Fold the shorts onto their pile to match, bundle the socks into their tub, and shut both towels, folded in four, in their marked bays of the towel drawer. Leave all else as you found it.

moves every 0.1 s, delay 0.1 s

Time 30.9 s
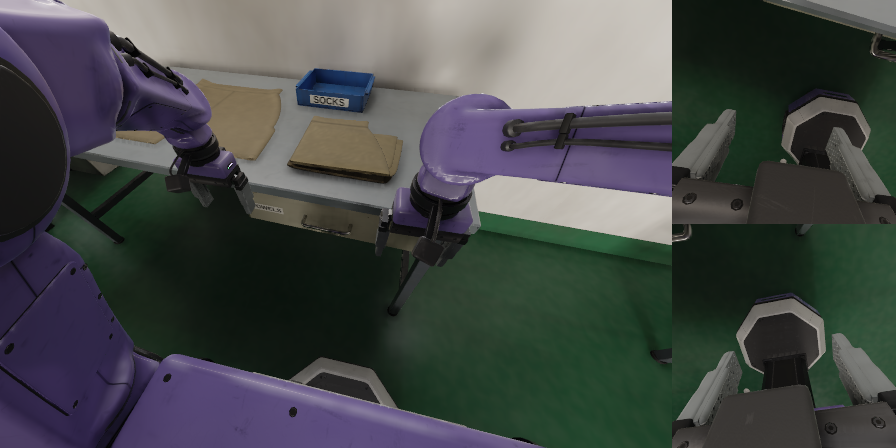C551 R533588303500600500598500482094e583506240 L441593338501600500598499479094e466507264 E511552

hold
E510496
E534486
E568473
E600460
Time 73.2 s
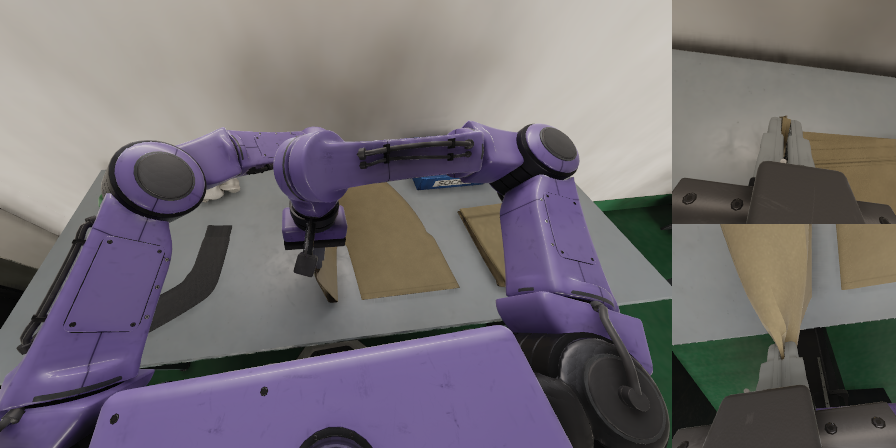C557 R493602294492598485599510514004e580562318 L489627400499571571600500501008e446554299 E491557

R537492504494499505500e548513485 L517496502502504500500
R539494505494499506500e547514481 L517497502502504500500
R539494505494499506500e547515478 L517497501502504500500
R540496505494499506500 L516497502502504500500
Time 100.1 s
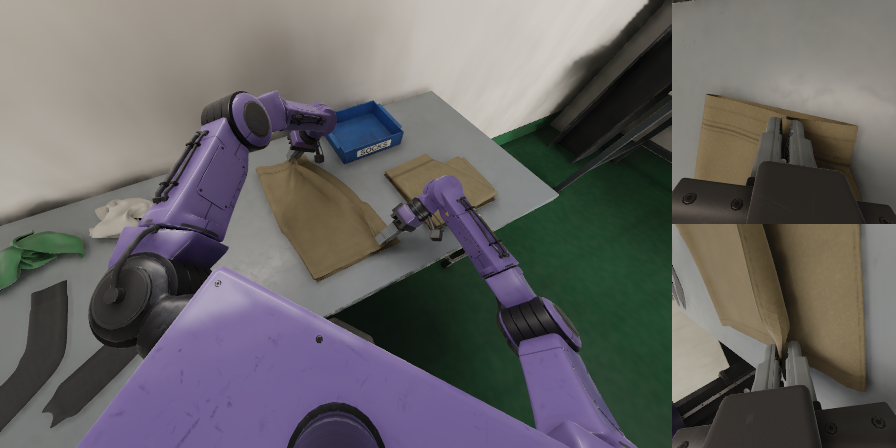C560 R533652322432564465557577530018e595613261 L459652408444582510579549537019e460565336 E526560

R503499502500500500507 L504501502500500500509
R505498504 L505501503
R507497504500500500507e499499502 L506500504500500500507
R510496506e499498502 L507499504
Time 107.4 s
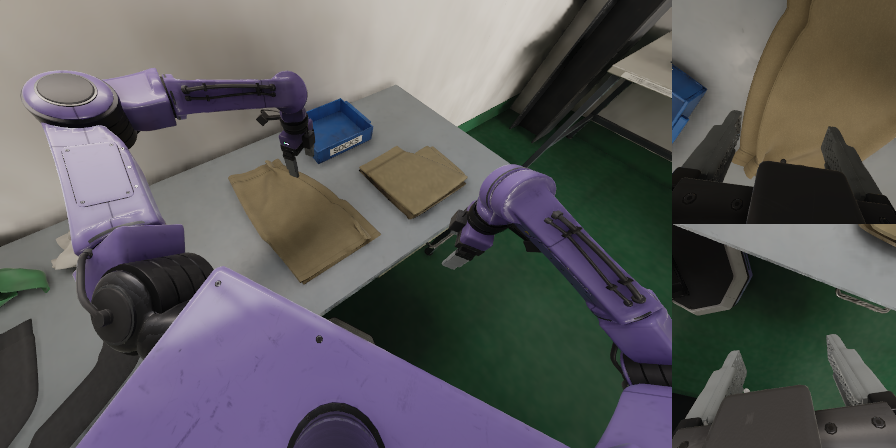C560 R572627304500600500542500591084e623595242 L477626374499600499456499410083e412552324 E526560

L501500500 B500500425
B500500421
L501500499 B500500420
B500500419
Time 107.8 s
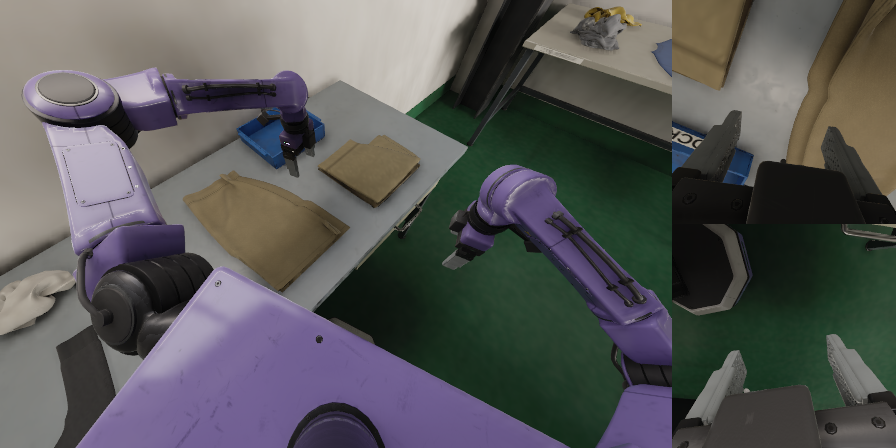C560 R572627304500600500542500591084e623595242 L477626374499600499455499411083e412552324 E526560

R500500499 B500500421
B500500424
B500500429
B500500436
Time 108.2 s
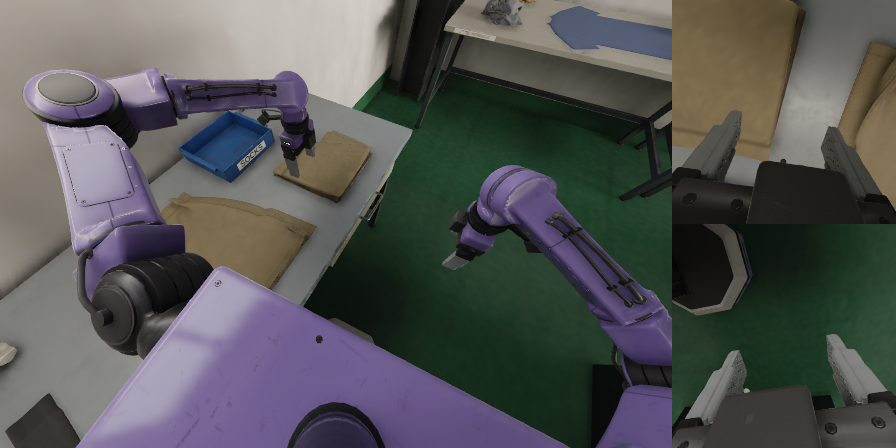C560 R572628304500600500542500591084e623595242 L477626374499600499455499410083e412552324 E526560

B500500444
L499500500 B500500454
L498500500 B500500464
R499499501 B500500476
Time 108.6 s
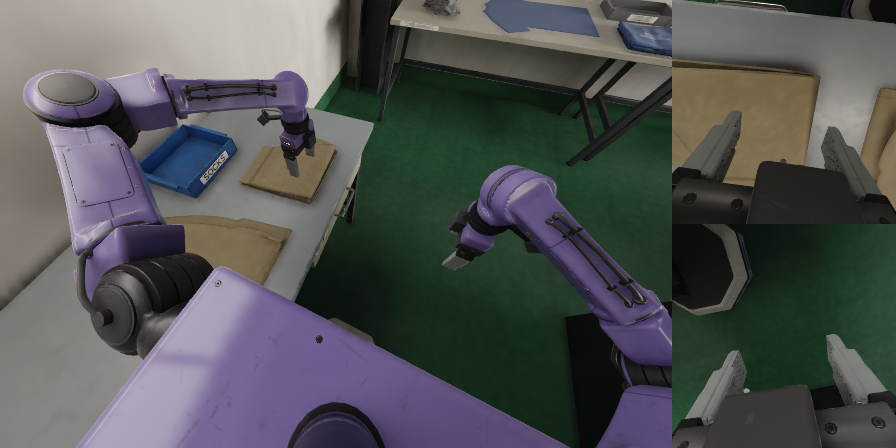C560 R572628304500600500542500591084e623595242 L477626374499600499455499410083e412552324 E526560

B500500488
R498499501 L498500500 B503500497
B509500500
B519500500
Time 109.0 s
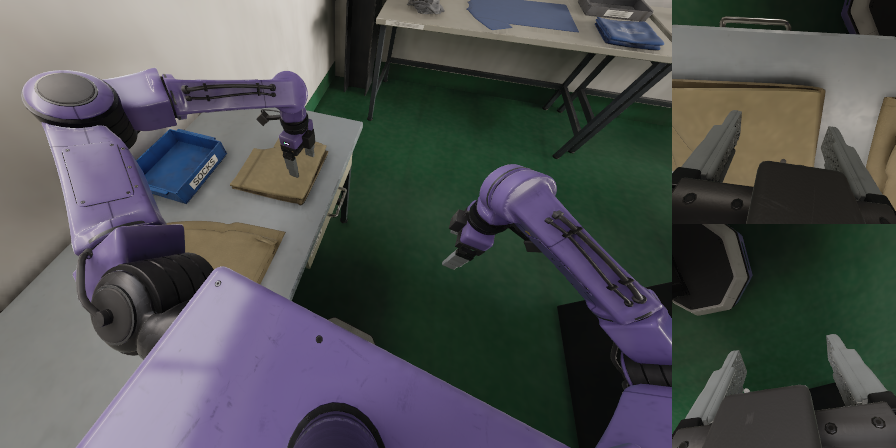C560 R572627305501600500542500591084e623595243 L477626375500600499455499410083e412552325 E526560

B529500500
R502502503 B539500501
B547500500
B554500500
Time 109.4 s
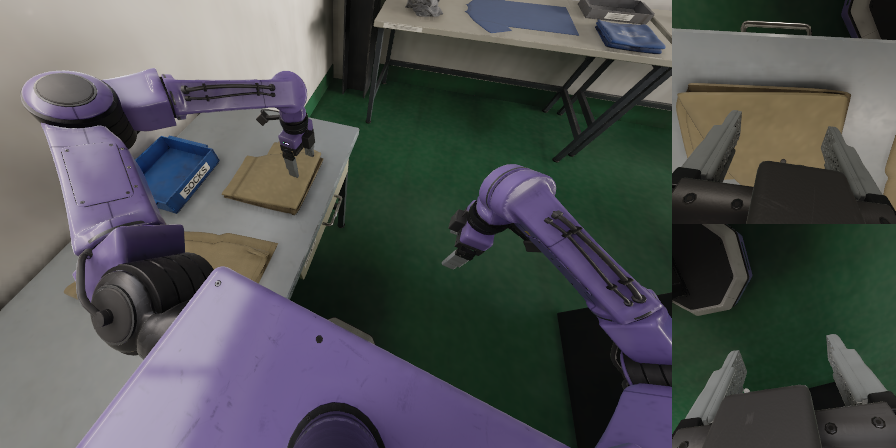C560 R572627305500600500542500591084e623595242 L477626374499600499455499410083e412552324 E526560

B560500500
B565500500
B568500500
B570500499
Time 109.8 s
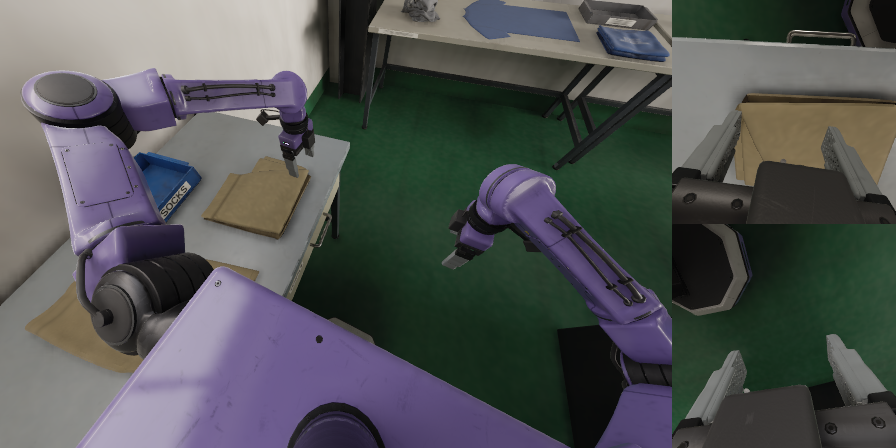C560 R572627304500600500542500591084e623595242 L477626374499600499455499410083e412552324 E526560

B571500499
B571500499
B569500500
B565500500
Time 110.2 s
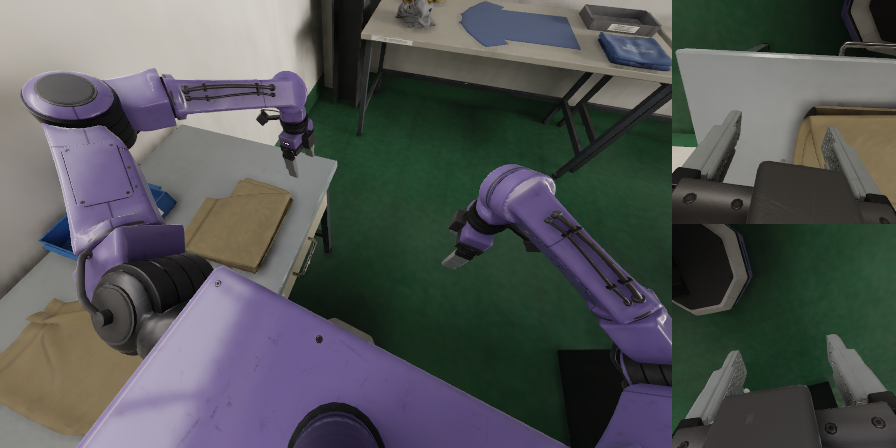C560 R572627304500600500542500591084e623595242 L477627374499600499455499410083e412552324 E526560

B559500500
L499499498500499500500 B553500500
B546500500
B537500500
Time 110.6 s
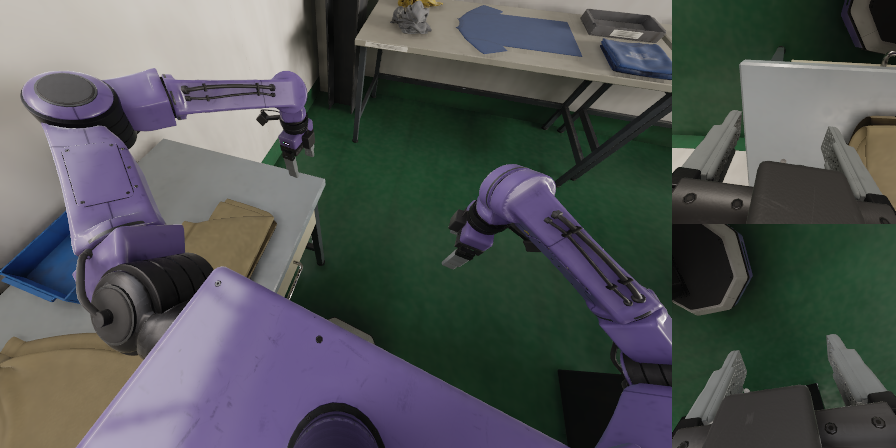C560 R572627304500600500542500591084e622595242 L476627374499600499456499410083e412552323 E526560

B528500499
B519500499
L499498498 B509500500
B502500503
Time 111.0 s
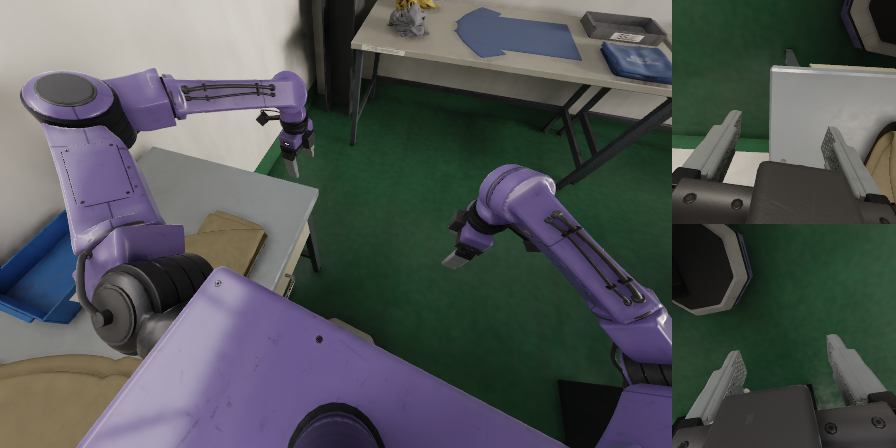C560 R572628304500600500542500591084e622595241 L476627374499600499456498410083e411552323 E526560

B499500507
B499500514
B500500521
B500500527
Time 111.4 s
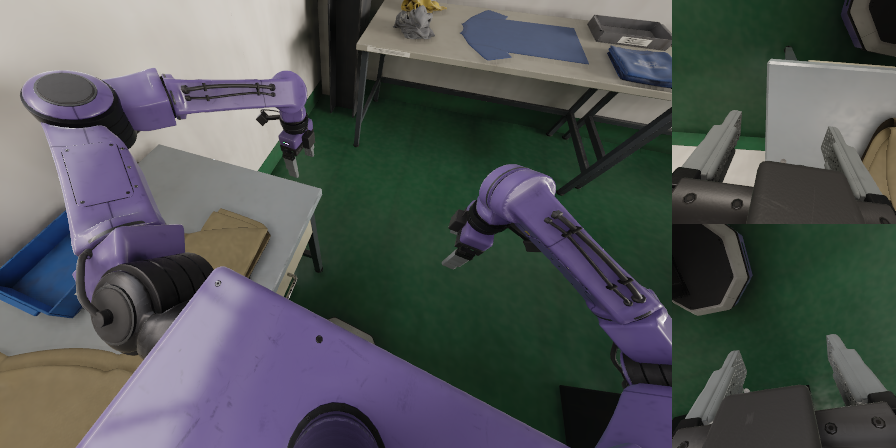C560 R572627305500600500542500591084e623595242 L477626374499600499456499410083e412552324 E526560

R499500501 B500500533
B500500539
R499499499500499500500 L498499499 B500500544
R499500500 B500500549
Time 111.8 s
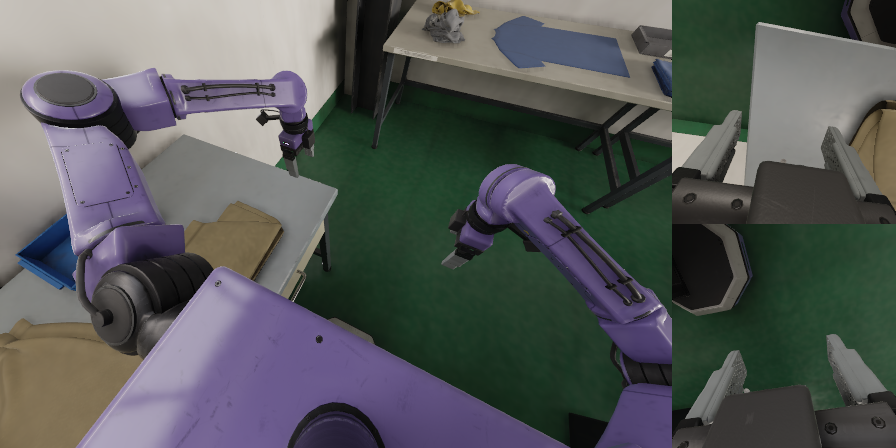C560 R572627305500600500542500591084e623595242 L476626374499600499456499410083e412552324 E526560

B500500555
B500500560
B500500565
B500500569
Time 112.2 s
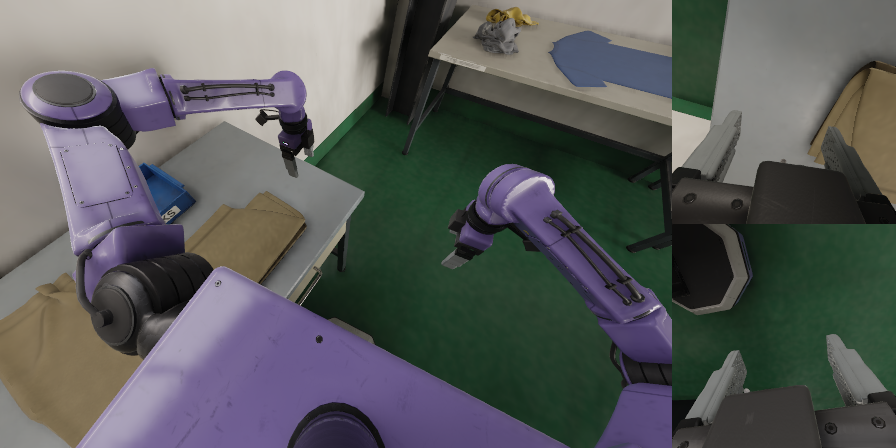C560 R572627304500600500541500591084e622595242 L476626374499600499456499410083e411552324 E526560

L499500500 B500500573
B500500576
B500500579
B500500581
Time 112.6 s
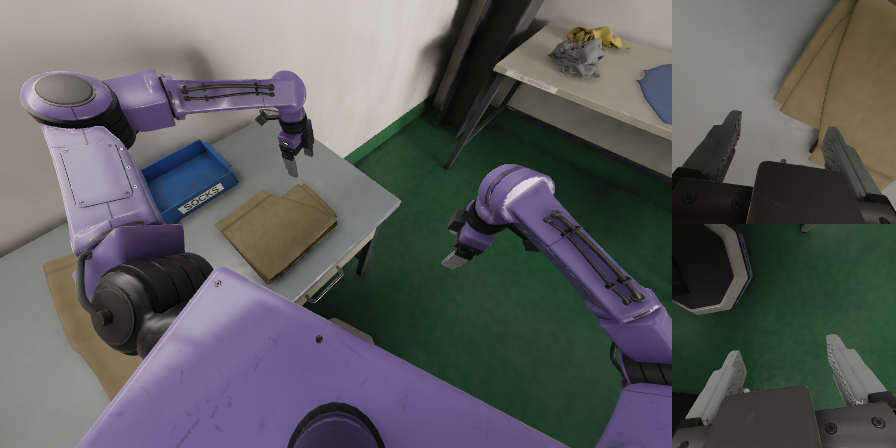C560 R572627304500600500541500591084e622595242 L476626374499600499456499410083e411552324 E526560

R499500500 B500500584
B500500586
B500500587
B500500588
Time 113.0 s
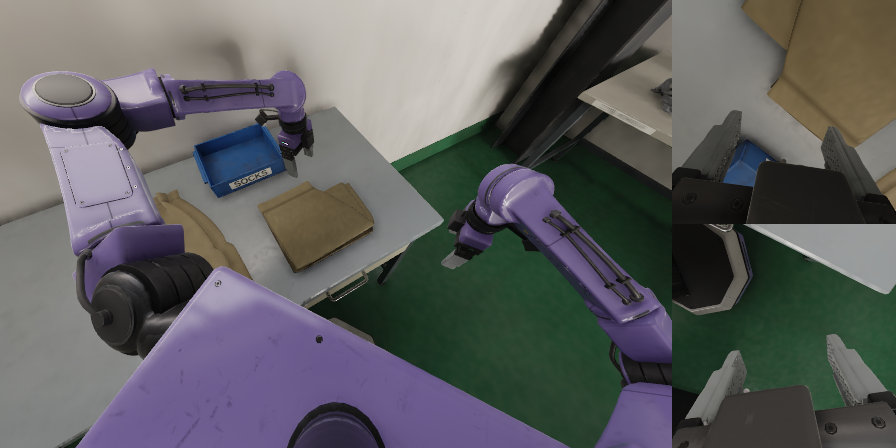C560 R572627305500600500541500591084e622595242 L476626374499600499456499410083e411552324 E526560

B500500589
B500500589
B500500588
B500500587
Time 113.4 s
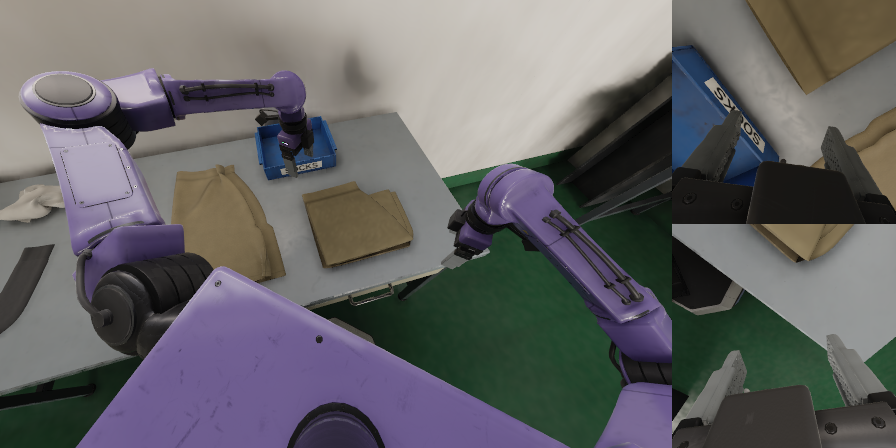C560 R572627305500600500541500591084e622595242 L476626374499600499456499410083e411552324 E526560

B500500585
B500500583
B500500581
B500500579
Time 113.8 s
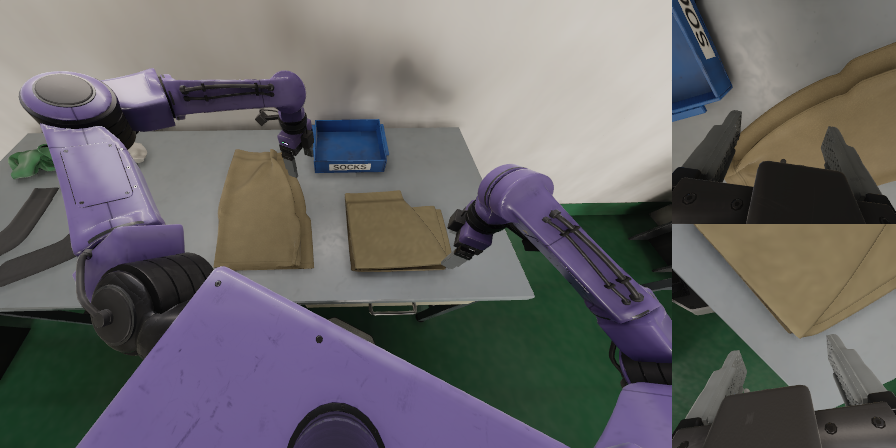C560 R572627305500600500541500591084e622595242 L476626374499600499456499410083e411552324 E526560

B500500575
B500500571
B500500567
B500500563
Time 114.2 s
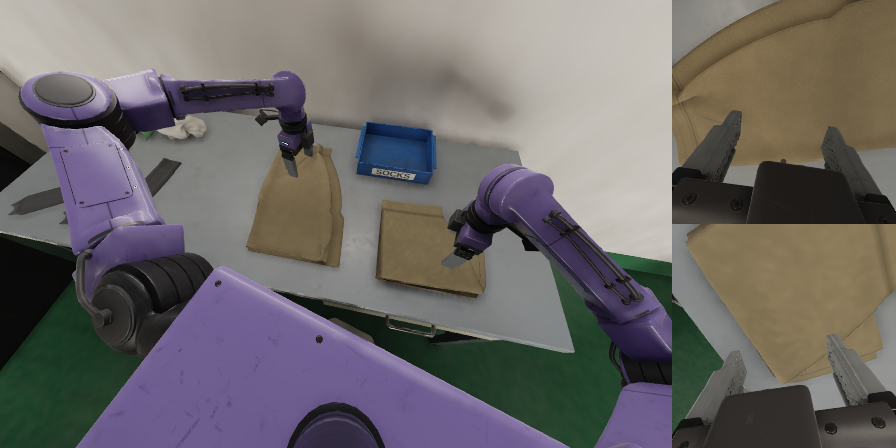C560 R572627305500600500541500591084e622595242 L476626374499600499456499410083e412552324 E526560

B500500559
R501500500 B500500554
L501500499 B500500548
B500500542
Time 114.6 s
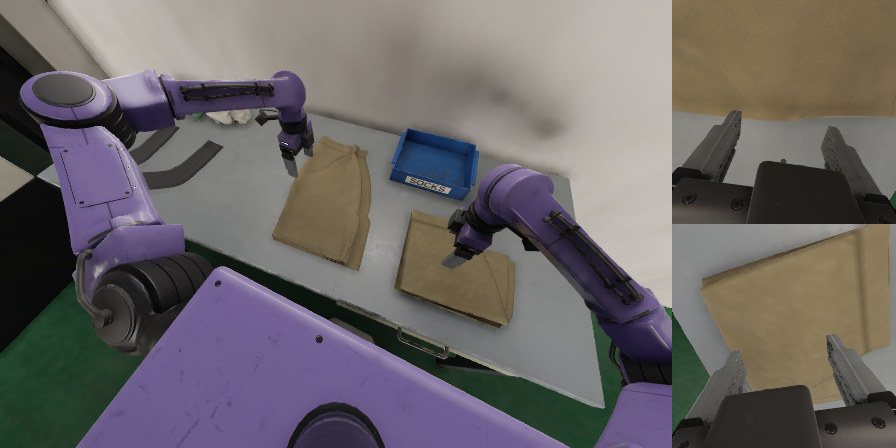C560 R572627305500600500541500591084e623595242 L476626374499600499456499410083e412552324 E526560

R501500499 B500500536
B500500530
B500500524
L501499500 B500500519
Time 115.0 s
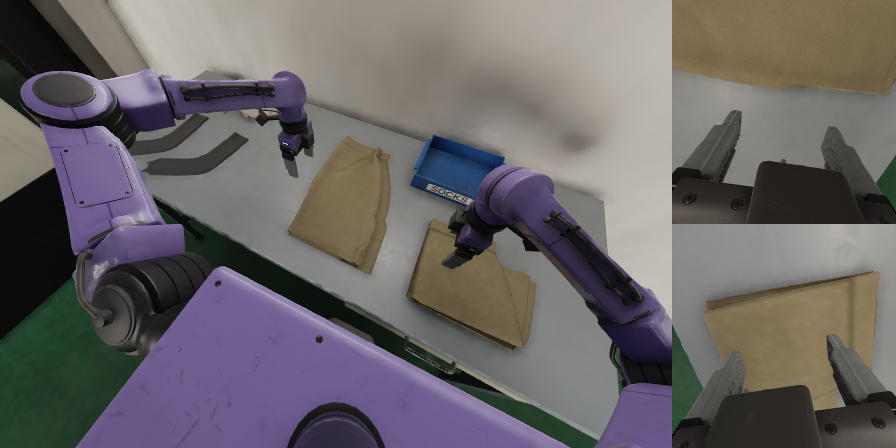C560 R572627305500600500542500591084e623595242 L476627374499600499456499410083e412552324 E526560

B500500512
R501500499 L502500500 B500500505
hold
L501500500
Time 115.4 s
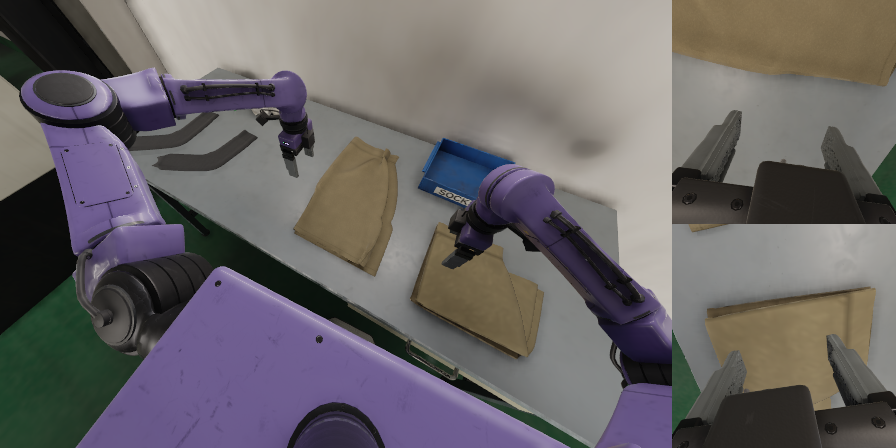C560 R572627304500600500542500591084e623595242 L477626374499600499456499410083e412552324 E526560

hold
hold
hold
E486498
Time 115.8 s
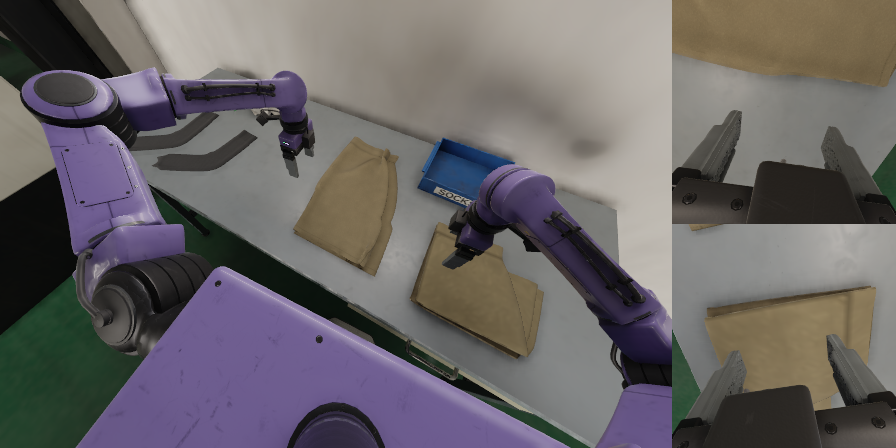C560 R572627304500600500541500591084e623595242 L477626374499600499456499410083e412552324 E526560

E459495
E428492
E410490
E413490
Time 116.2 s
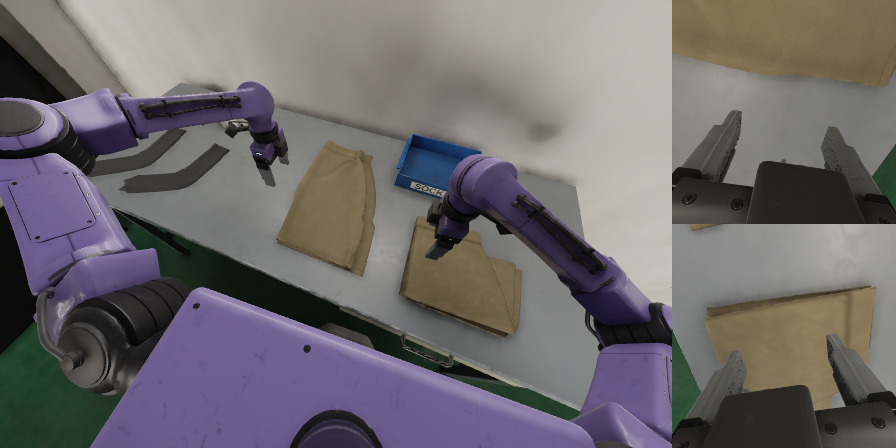C559 R554628318500600500519500598084e618595269 L445627364500600499478499402083e394552300 E512559

E438493
hold
hold
hold
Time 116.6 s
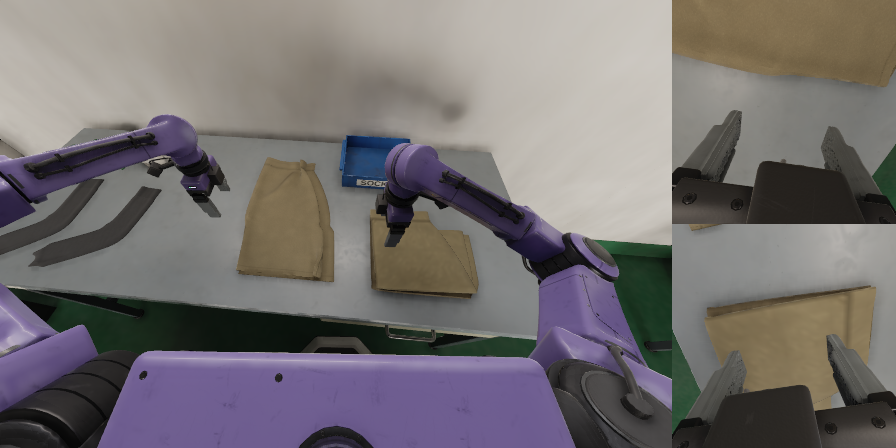C557 R535628327500600500498500600084e608596292 L419627349500600499499499400083e382553275 E500557

hold
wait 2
R481502510500501500500 L503502503500501500500
R463504520e464504523 L506504506
R449507527500502500500e450506529 L508507509500502500500
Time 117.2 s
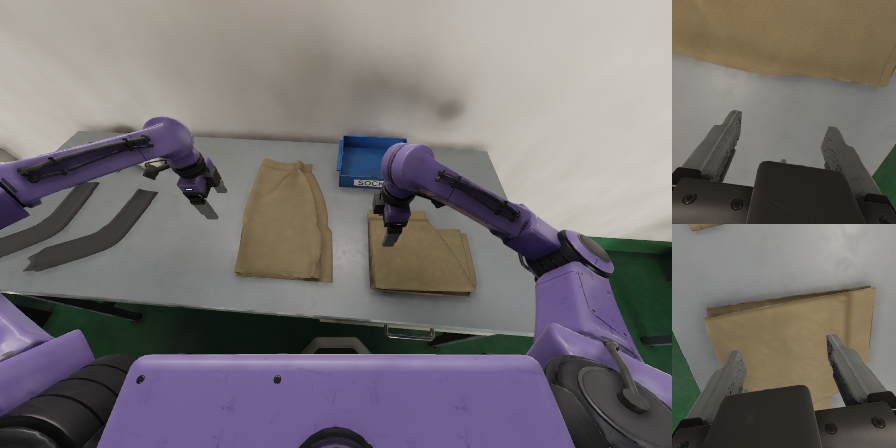C557 R532629328500600500498500600084e603596296 L418627349500600499499499400083e382553276 E500557

R446509530500502500500e446507526 L508509511500502500500
R446510528501503500500e445507522 L509511510500503500500
R447511526e445507517 L510511508500503500500
R449513523501503500500e446507513 L510513508
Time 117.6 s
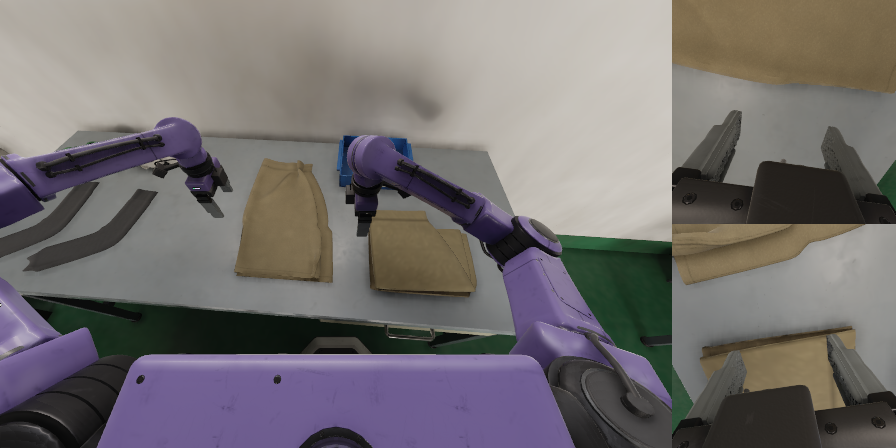C557 R515632337501600499501501600084e585598303 L422630352500600498496498400083e386553280 E500557

R451515522e448507508 L509515508500502500500
R455516521501503501500e450507505 L508516509500502500500
R458517520e453506502 L508517508500503500500
R461519519501502501500e455505499 L508518508
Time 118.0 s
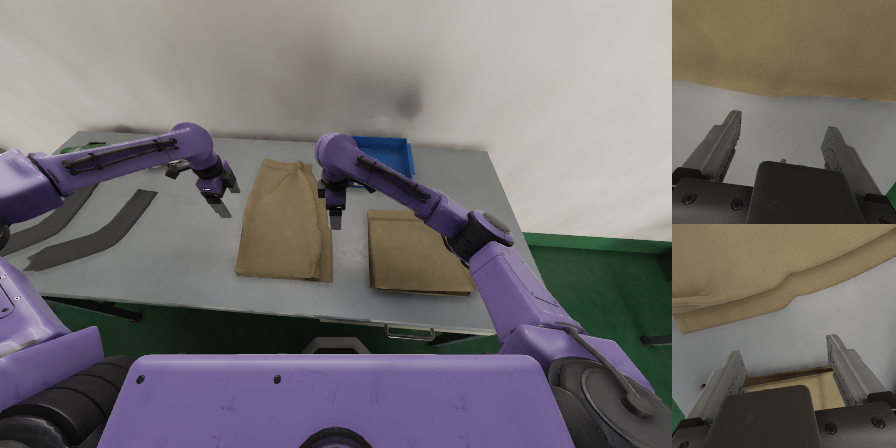C557 R499636344501600499504501600084e568600306 L425635355500600498494498400083e389554284 E500557

R462521518e455503497 L509520507501502500500
R463525517501501500500e454502495 L509523507
R464529517 L509526507
R469530514 L508527506
